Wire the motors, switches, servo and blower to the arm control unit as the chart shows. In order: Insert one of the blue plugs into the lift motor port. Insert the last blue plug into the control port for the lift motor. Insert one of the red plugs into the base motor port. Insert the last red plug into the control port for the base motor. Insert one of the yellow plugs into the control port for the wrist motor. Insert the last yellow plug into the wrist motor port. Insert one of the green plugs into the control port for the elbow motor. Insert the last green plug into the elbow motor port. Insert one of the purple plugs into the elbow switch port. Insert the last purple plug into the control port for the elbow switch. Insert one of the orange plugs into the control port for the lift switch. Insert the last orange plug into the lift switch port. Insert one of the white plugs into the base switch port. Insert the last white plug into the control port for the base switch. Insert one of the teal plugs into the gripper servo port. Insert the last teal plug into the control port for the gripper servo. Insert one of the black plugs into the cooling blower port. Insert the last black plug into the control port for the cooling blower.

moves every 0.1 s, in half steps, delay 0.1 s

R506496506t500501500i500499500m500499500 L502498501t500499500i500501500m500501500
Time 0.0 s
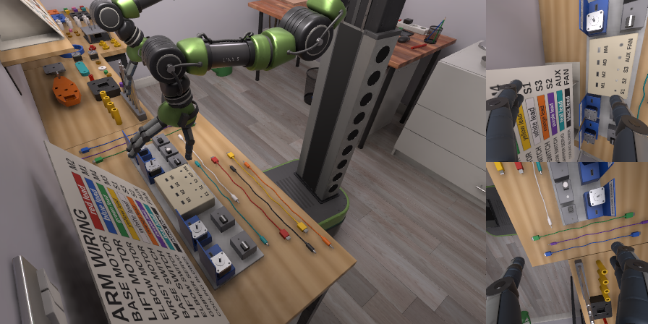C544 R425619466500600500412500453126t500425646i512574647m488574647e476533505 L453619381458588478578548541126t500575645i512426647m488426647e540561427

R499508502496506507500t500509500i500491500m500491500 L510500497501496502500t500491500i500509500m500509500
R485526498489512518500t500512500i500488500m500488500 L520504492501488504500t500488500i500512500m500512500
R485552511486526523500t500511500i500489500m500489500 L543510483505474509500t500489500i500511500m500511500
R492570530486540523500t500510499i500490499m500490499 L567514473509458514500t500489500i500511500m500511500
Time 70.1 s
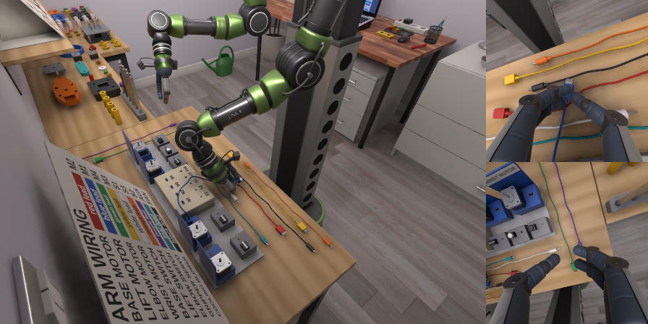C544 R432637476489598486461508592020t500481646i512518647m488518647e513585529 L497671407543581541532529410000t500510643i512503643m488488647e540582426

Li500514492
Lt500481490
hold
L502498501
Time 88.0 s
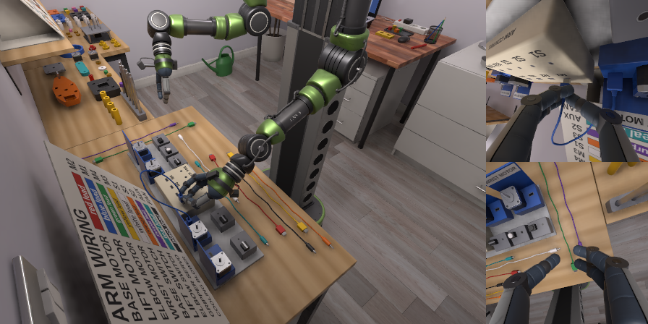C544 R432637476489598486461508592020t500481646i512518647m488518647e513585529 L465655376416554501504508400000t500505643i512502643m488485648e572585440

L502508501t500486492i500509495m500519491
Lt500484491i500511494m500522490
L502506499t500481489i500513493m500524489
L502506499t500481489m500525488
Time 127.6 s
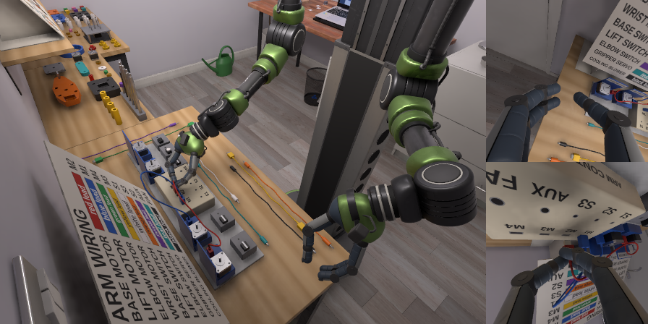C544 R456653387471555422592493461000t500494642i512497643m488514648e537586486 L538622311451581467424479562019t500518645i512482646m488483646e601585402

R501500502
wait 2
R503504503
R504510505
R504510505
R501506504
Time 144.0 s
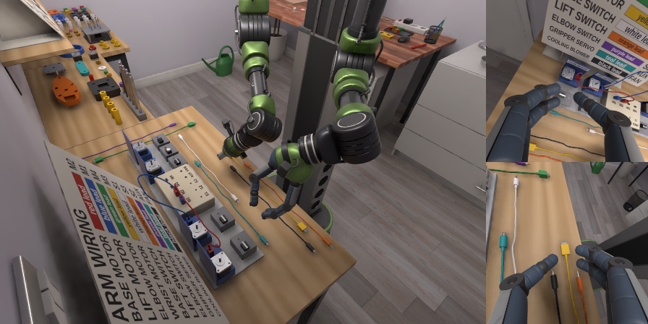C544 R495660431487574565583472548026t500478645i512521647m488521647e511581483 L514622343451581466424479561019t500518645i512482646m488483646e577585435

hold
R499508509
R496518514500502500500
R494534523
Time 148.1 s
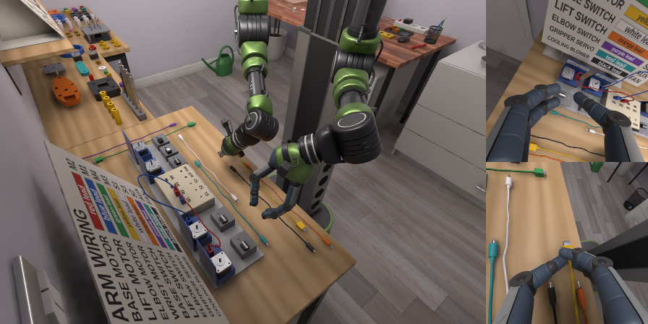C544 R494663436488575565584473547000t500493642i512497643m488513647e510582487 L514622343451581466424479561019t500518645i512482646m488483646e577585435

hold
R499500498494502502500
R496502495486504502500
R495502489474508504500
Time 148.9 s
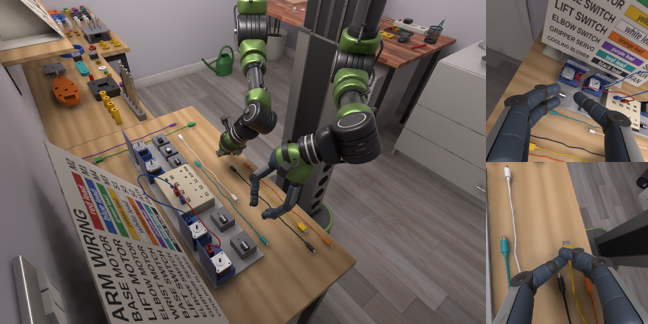C544 R492662430489590542589491544000t500493643i512497643m488513647e509584497 L514622343451581466424479561019t500518645i512482646m488483646e577585435

R486462469434520503500t500514493i500492496m500482492
R486448469434520502500t500516492i500490495m500480491
R486440469434520502500t500515492i500491495m500481491
R483436465435520501500t500516492i500490495m500480491
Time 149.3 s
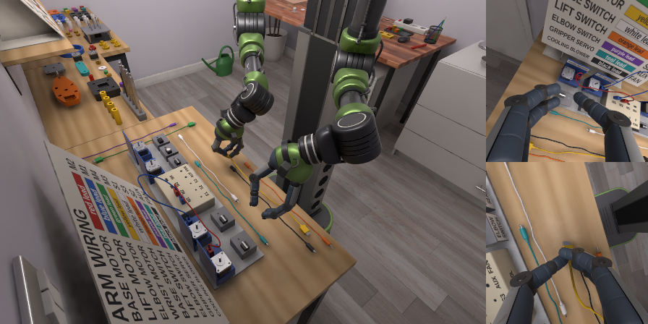C544 R490656424490599508594506534000t500493642i512497643m488513647e509586512 L514622343451581466424479561019t500518645i512482646m488483646e577585435

R476438461437522498500t500518489i500488493m500478489
R463450453439526498500t500519489i500487493m500477489
R448466447440532495500
R433486439442536495500t500517491i500489494m500479490
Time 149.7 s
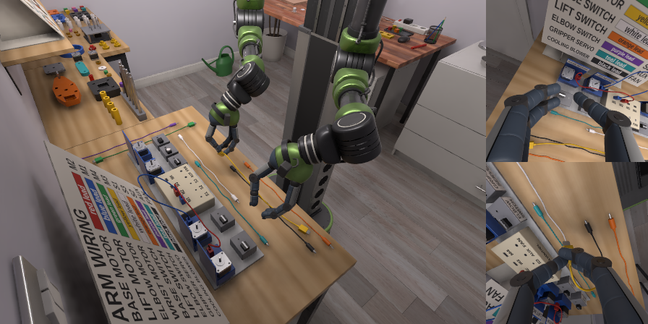C544 R483645414488594468598516512000t500493642i512496643m488513647e509586520 L514622343451581466424479561019t500518645i512482646m488483646e577585435

R422498436443538492500t500519489i500488493m500477489
R414502436443536490500
R409502442443536490500
R410504450444534488500
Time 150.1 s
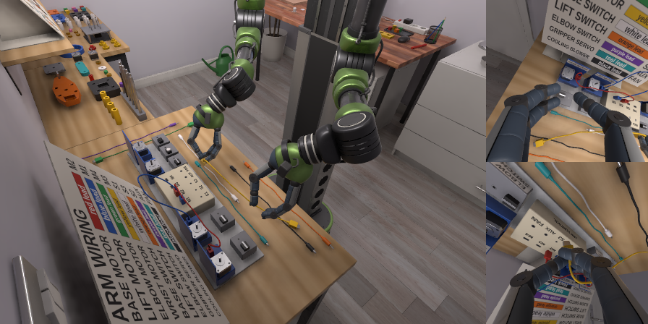C544 R470645403484581443599512488000t500493642i512496643m488513647e509586516 L514622343451581466424479561019t500518645i512482646m488483646e577585435

R412504460446532489500
R425514473455526489500
R440522481464520490500
R462534491477514492500
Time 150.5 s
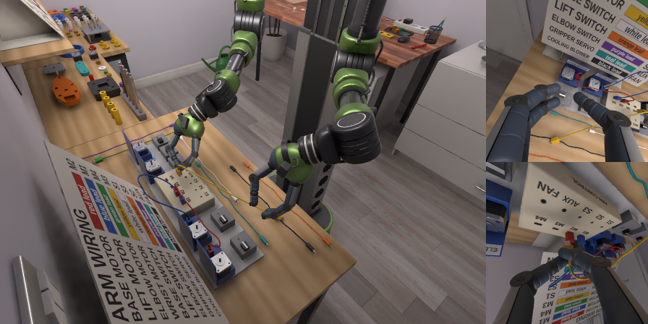C544 R454646395476560423594496467000t500494642i512496643m488514648e508586511 L514622343451581466424479561019t500518645i512482646m488483646e577585435

R480536496486508496500
R494532500t500517491i500489494m500478490
R498524501t500512494i500493496m500483492
R501512502
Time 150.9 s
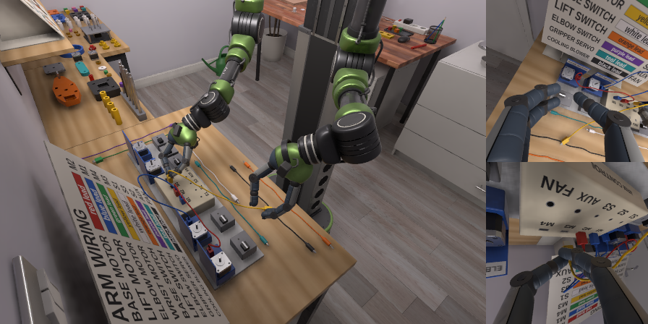C544 R451652395474555421593493465000t500493642i512496643m488514648e507586508 L514622343451581466424479561019t500518645i512482646m488483646e577585435

R501504502
hold
hold
hold
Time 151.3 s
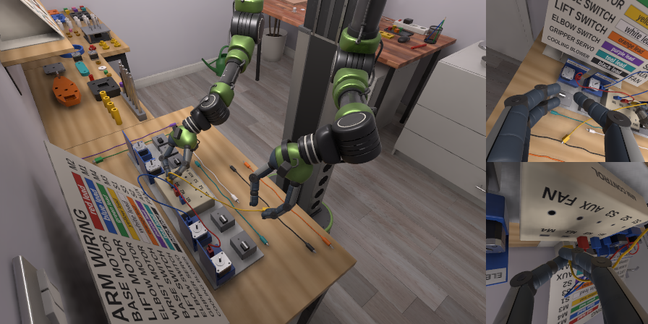C544 R451653395474555421593493464000t500493642i512497643m488514648e507586507 L514622343451581466424479561019t500518645i512482646m488483646e577585435

R501506504498498501500
R504510505
R504510505
R501506504
R501506504
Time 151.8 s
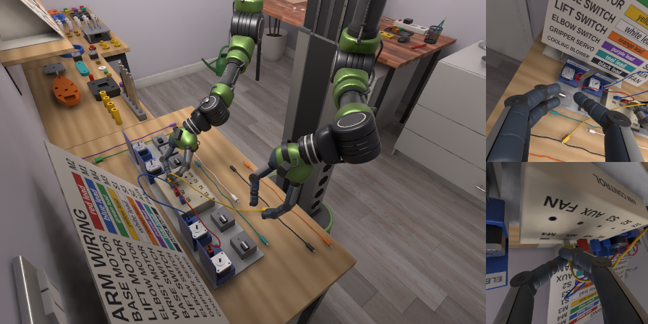C544 R451655395475555420594493465000t500493642i512497643m488514648e507586507 L514622343451581466424479561019t500518645i512482646m488483646e577585435

R501506502
R501506502
R501506502
R501506502t500515492i500491495m500481491
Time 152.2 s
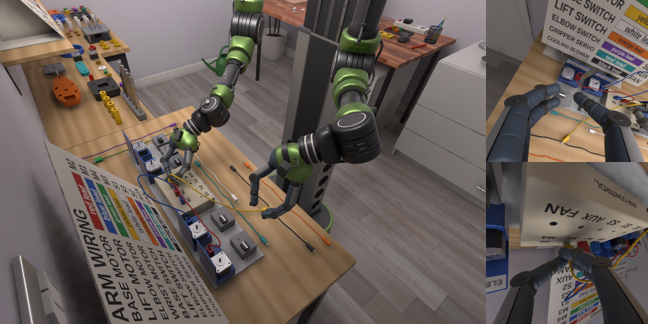C544 R451655395475554420594493465000t500493642i512497643m488514648e506586507 L514622343451581466424479561019t500518645i512482646m488483646e577585435

R499508502t500517491i500489494m500479490
Rt500519489i500487493m500477489
hold
hold
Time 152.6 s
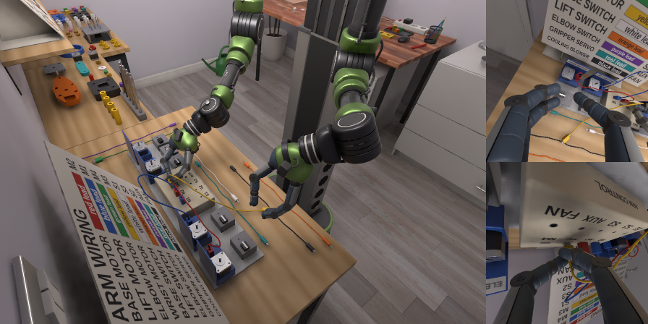C544 R451656395475554420594492465000t500494642i512496643m488514648e506586506 L514622343451581466424479561019t500518645i512482646m488483646e577585435

R499506504
R497508505
R498510507
R498514507
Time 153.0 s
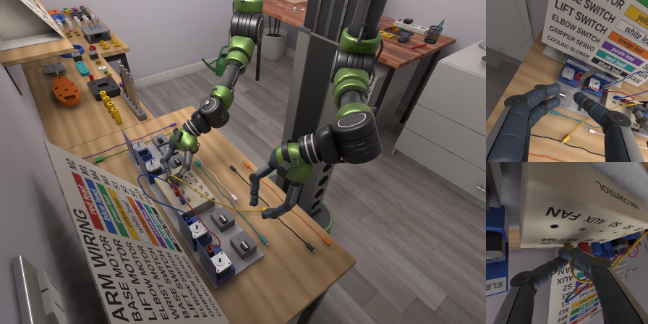C544 R451656395475554420594492466000t500494642i512496643m488514648e506586506 L514622343451581466424479561019t500518645i512482646m488483646e577585435

R498516507
R498518507
R498518507
R497520505
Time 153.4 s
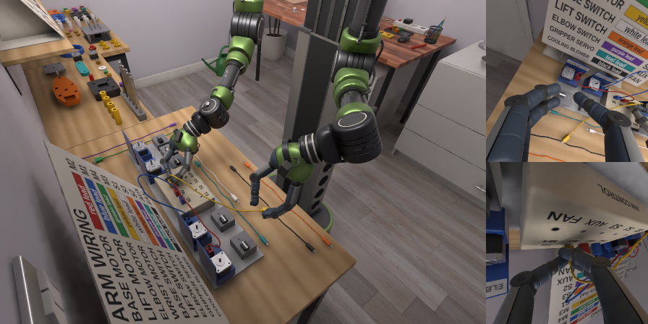C544 R451657395475554419594492466000t500494642i512496643m488514647e506585506 L514622343451581466424479561019t500518645i512482646m488483646e577585435

hold
hold
hold
R499506504502500501500
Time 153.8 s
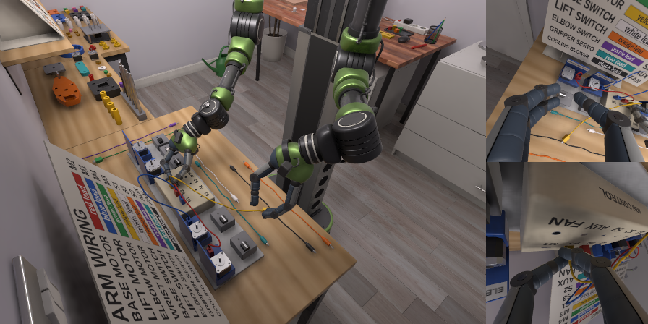C544 R451657395475553419594492466000t500494642i512496643m488514647e506585506 L514622343451580466424479561019t500518645i512482646m488483646e577585435

R501500502500500500500t500518490i500488493
Rt500512494i500496496m500483492
Rt500498500i500510501m500495496
R501500502501500502500t500489504i500520504m500503499
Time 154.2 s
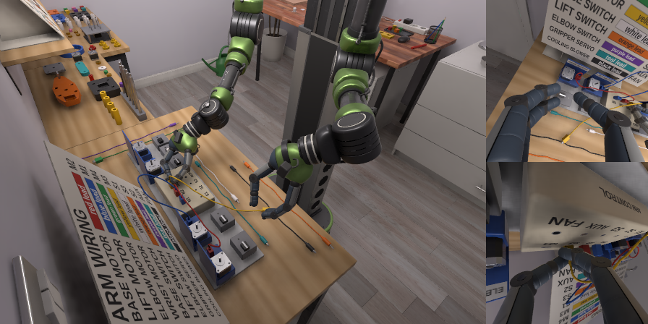C544 R451657395475553419594492466000t500493642i512498642m488514647e506586506 L514622343451581466424479561019t500518645i512482646m488483646e577585435

Rt500488503i500518504m500504499
Rt500490503i500520505
Rt500495501i500519505m500502500
Ri500507501m500501500
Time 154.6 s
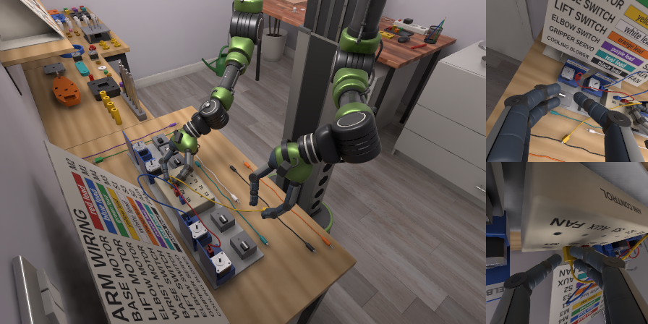C544 R451658395475553419594492466018t500482645i512517646m488517646e506586506 L514622343451581466424479561019t500518645i512482646m488483646e577585435

R501498502i500501500 Lt500504500i500497500m500496500
R502492506i500498500 L504506505495504497500
R504482511 L505516509492512494500t500503500
R505468522498502499500 L509532516484522490500
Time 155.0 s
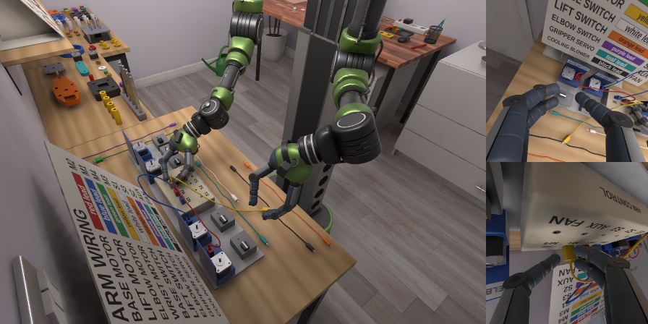C544 R451656396475553419594492466019t500481645i512518647m488518646e507586507 L514624344452581466426483565026t500522645i512479647m488479646e577585435

R504454532497504497500 L511544522477532486500
R500446540493510492500 L514558533472544483500
R493446544490518486500 L517564543469554482500
R480456544484528476500 L521566554468560483500
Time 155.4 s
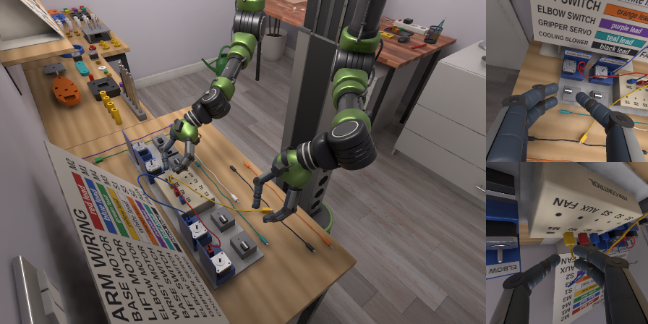C544 R450647403472551419590485459019t500481645i512518647m488518646e510586516 L517634350450579465446502584026t500522645i512479647m488479646e577585437

R469470541477536467500 L525562561468564485500
R461484537474544462500 L528554571471566488500
R457494538473550458500 L529546575474568491500
R457498538472552456500 L531544580480568496500
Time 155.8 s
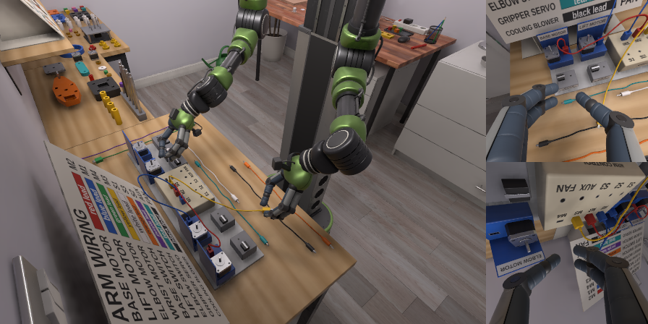C544 R444644409463547420573461444019t500481645i512518647m488518646e511586519 L521643360443577472479520596026t500522645i512479647m488479646e579584442

R458502540472554456500 L530542579484570496500
R462504541472554456500 L529544573490566501500
R464506540472554456500 L524548564492560502500
R471508540474552456500 L519548549497548503500
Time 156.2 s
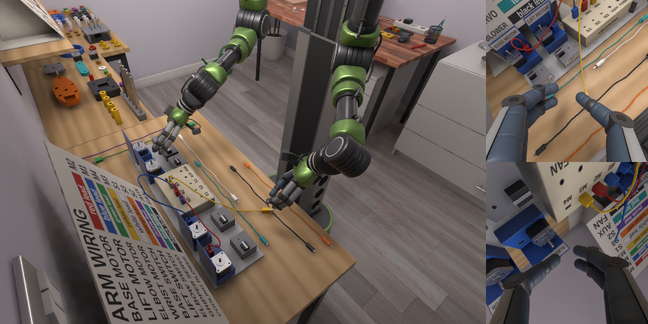C544 R436645417448545427533432435019t500481645i512518647m488518646e512586519 L527652375434575493522528593026t500522645i512479647m488479646e579584444

R475510541474552456500 L515544535499536502500
R479510542476554455500 L510536520501522502500
R484510543476554455500 L505528511
R489510541475552453500
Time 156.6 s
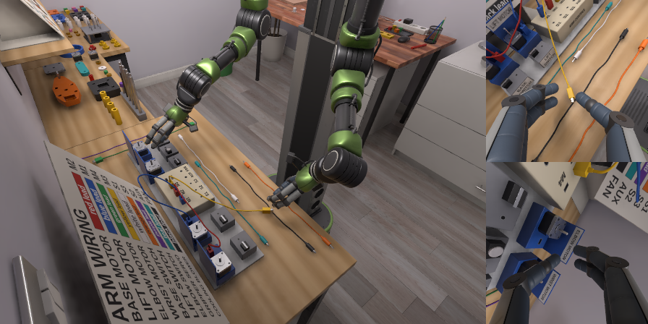C544 R432647425438550439491419443019t500481645i512518647m488518646e512586518 L528659379433574502534529590026t500522645i512479647m488479646e578584441

R494512542477552453500 L501506502
R499512538477552451500
R504510534478550450500
R512508532478550450500
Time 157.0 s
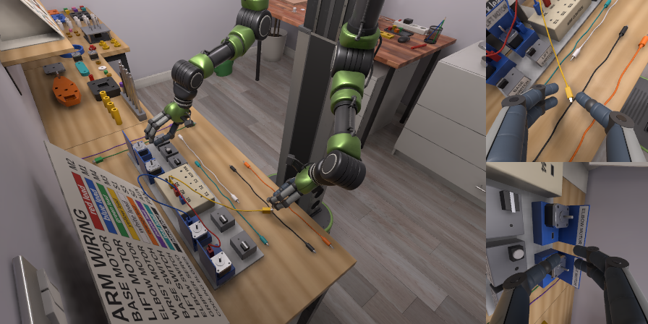C544 R432649431437559449456419461019t500481645i512518647m488518646e513586518 L528659379433574502534529590026t500522645i512479647m488479646e578584441

R517506528480548450500
R523502527480548448500
R525498522479546446500
R531494520479544444500
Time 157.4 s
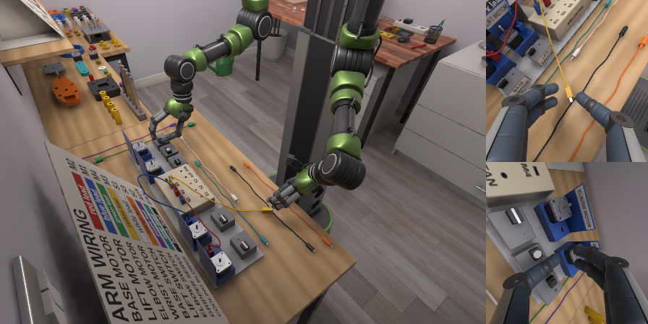C544 R436650436446574460421439493019t500481645i512518647m488518646e513586517 L528659379433574502534529590026t500522645i512479647m488479646e578584441

R534488515480542441500
R539480511480540441500
R542472508481536439500
R546462507481534437500
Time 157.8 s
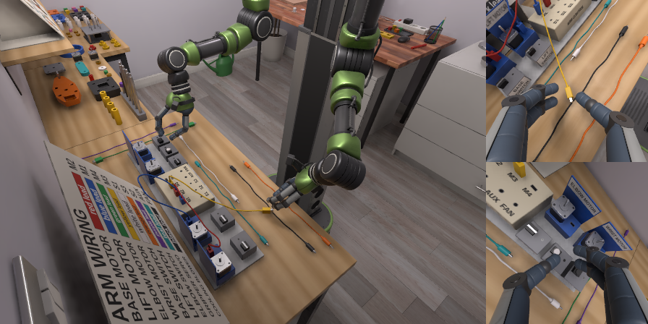C544 R443648438463584461407467518019t500481645i512518647m488518646e513586517 L528659379433574502534529590026t500522645i512479647m488479646e578584441

R545454505481530437500
R543452504480524441500
R539452503482518449500
R530460503486512462500
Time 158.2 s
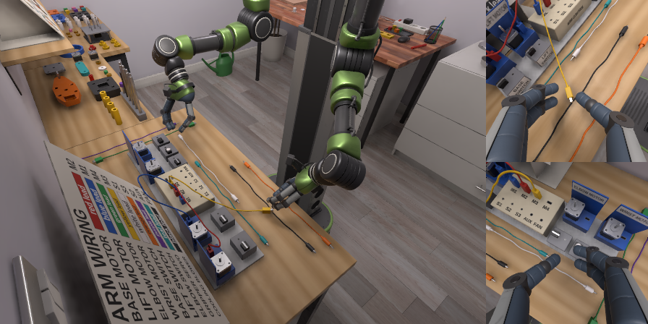C544 R451638438490588454407509536019t500481645i512518647m488518646e513586516 L528659379433574502534529590026t500522645i512479647m488479646e578584441

R521470502492508473500
R511482503
hold
hold
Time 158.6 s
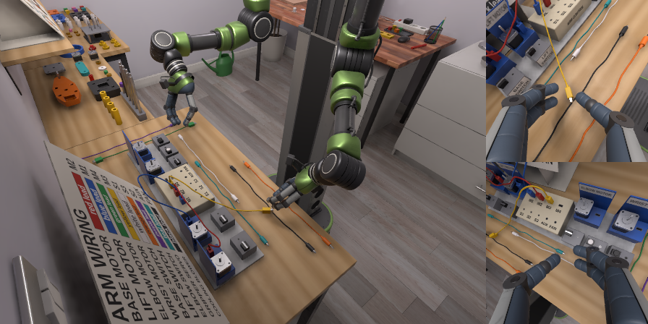C544 R453635438496587451409517538019t500481645i512518647m488518646e513586516 L528659379433574502534529590026t500522645i512479647m488479646e578584441

hold
L496508501500502500500t500497500i500503500m500503500
L488518502t500496499i500503499m500503499
L479534500500504500500t500498500i500503500m500503500
L475542499t500495498i500504499m500504499
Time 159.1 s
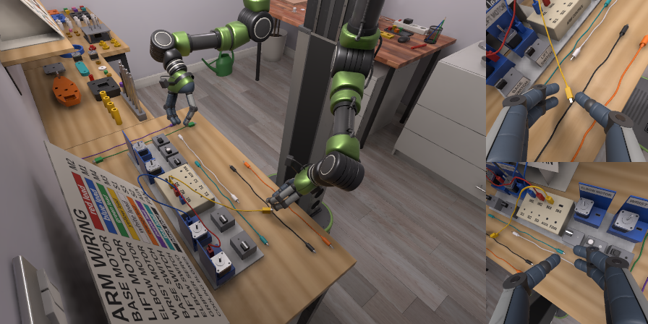C544 R453635438496587451409517538019t500481645i512518647m488518646e513586516 L527661379433574502535528589021t500519645i512481646m488481646e578584439

L479544500t500500501i500500501m500501501
L485538500500502500500t500496499i500502499m500502499
L492528502t500502501i500499501m500499501
L496518501
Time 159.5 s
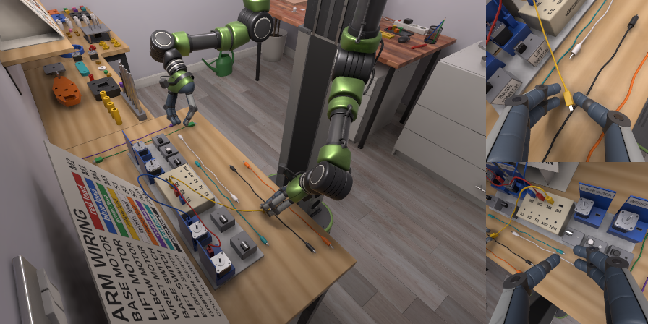C544 R453635438496587451409517538019t500481645i512518647m488518646e513586516 L523669378433574504536528589017t500517645i512483646m488483646e577585435

L501510502
hold
hold
hold
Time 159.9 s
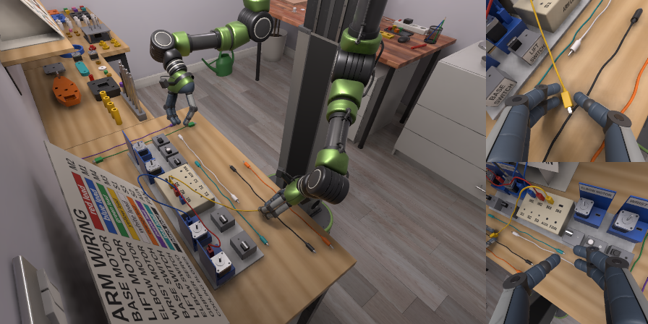C544 R453635438496587451409517538019t500481645i512518647m488518646e513586516 L522671378433574504536528589020t500519645i512482647m488482647e577585434

Lt500496500i500506500m500506500
hold
Lt500496500i500506499
Lt500495500i500506499m500506499
Li500506500m500506500
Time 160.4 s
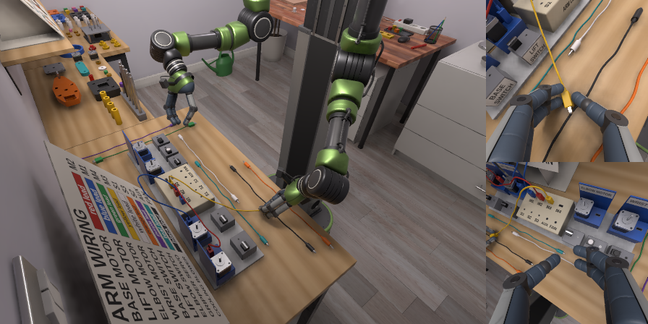C544 R453636438496587451409517538019t500481645i512518647m488518646e513586516 L523671378433574504536528589009t500514645i512488646m488488647e577585434

Lt500495500
Lt500501500i500505500m500500499
Lt500495498i500503498m500505498
L501500502t500485493i500510495m500513494
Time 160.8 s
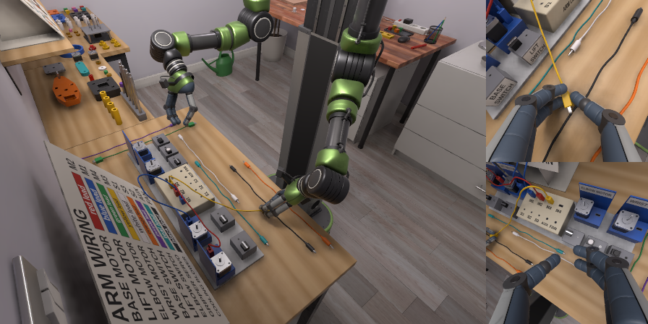C544 R453635438496587451409517538019t500481645i512518647m488518646e513586516 L523671378433574504536528589005t500514646i512493647m488489647e577585434

Lt500476487i500516492m500520491
Lt500482491i500511495m500517493
Lt500483491i500506497m500519491
Lt500481490i500506497m500522489
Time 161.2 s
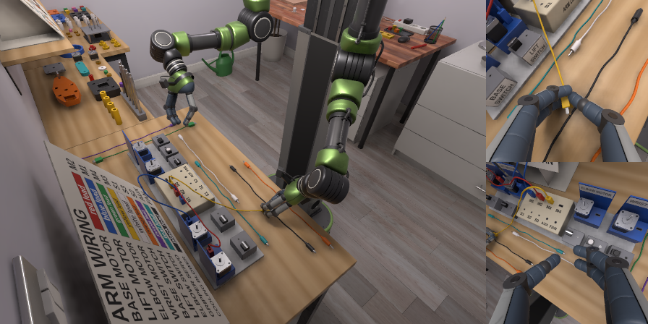C544 R453635438496587451409517538019t500481645i512518647m488518646e513586516 L522670378433574504536528589000t500509644i512499644m488489647e577585434

Lt500479488i500508496m500524488
L501496502t500477487i500509496m500525487
L501488502
L501476502
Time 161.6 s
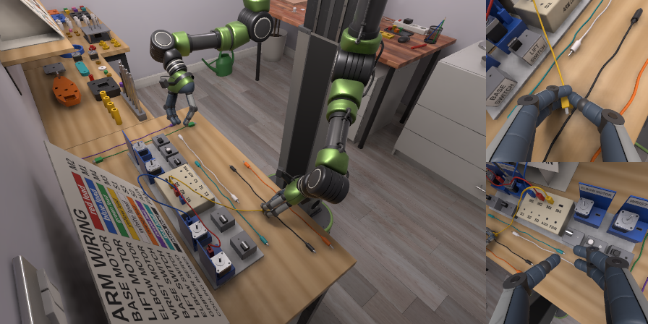C544 R453636438496587451409517538019t500481645i512518647m488518646e513586516 L522669379433574504536528589000t500509644i512499643m488489647e577585434

R502498501 L502462501m500526486
L502458501
L502462499
L501474502
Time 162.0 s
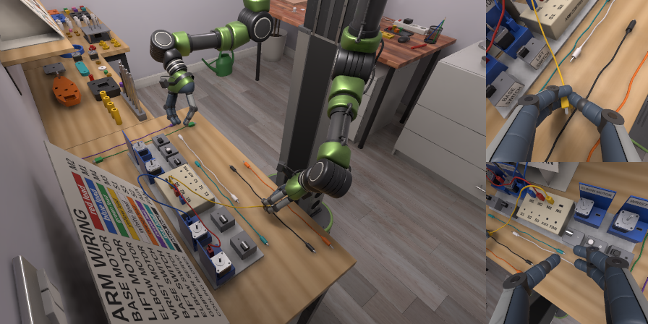C544 R453635438496587451409517538019t500481645i512518647m488518646e514586516 L523663378433574504536528589000t500509644i512499644m488489647e578585437

hold
hold
Li500507497
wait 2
R494492508498506501500 L494500506498498501500
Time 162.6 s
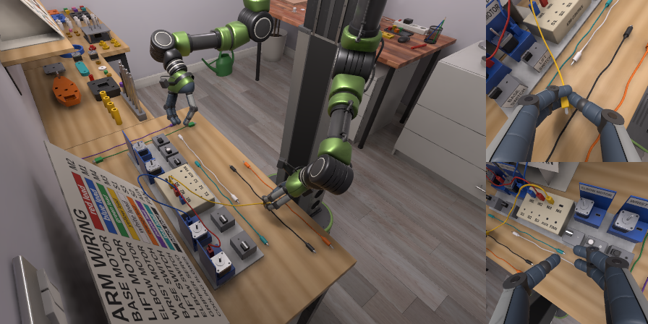C544 R454635438496587451409517538019t500481645i512518647m488518646e514586516 L522662379433574504536528589000t500509644i512499644m488489647e578585438

R487480519499512502500 L483500514496496499500t500478488m500527485
R477462534499522504500 L466502525495494497500
R467446550500530506500 L452502534493492496500
R462428566500540508500 L438504550489488493500
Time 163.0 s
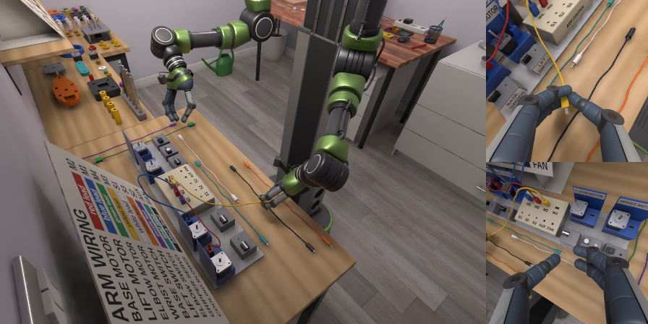C544 R450631442491587452412516546019t500481645i512518647m488518646e517585517 L518662381434575500534530589000t500509644i512499644m488489647e581584440

R461414577499546511500 L431506561487484491500
R467414577499546511500 L431504569485480492500
R477422568499542509500 L437502574483476493500
R484440551500532506500 L446500575483474493500i500506498m500528484
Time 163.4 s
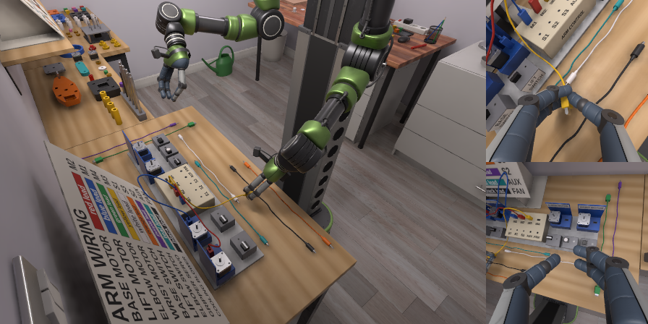C544 R443615456472586457429512569019t500481645i512518647m488518646e527584519 L505664393440579485526537589000t500509644i512499644m488489647e592582441

R492458534499522504500 L451498573481474493500
R495478518 L458498567483476493500
L464498566483478493500
L466498561486478494500
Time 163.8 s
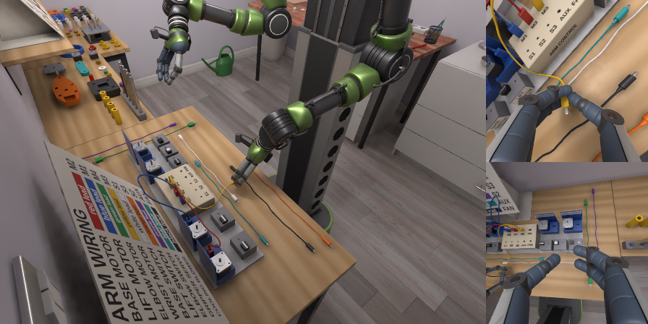C544 R442610461466585459436511576019t500481645i512518647m488518646e530583519 L498664405449579467514546588000t500509644i512499644m488489647e601581432

L466498561486478494500
L468498560486478494500
L469500562483478493500
L471502563483476491500
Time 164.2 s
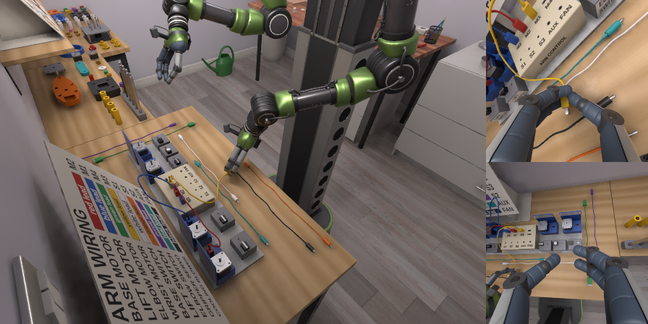C544 R441610461466585460436511576019t500481645i512518647m488518646e530583519 L493664414456577454505553585000t500509644i512499644m488489647e596583423

R502498501 L468502566483474491500
L467502571480470489500t500479488i500505498m500529483
L465504576478466488500
L464506580475462487500
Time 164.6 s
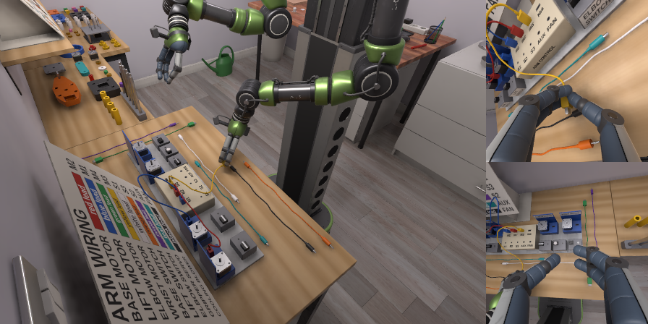C544 R442610461466585460436510576019t500481645i512518647m488518646e530583519 L487664427472572436494565576000t500509644i512499644m488489647e580586422

R501500502 L463508584473460485500
L465508584473460485500
L468506579475464487500
L474506566478470490500i500504499
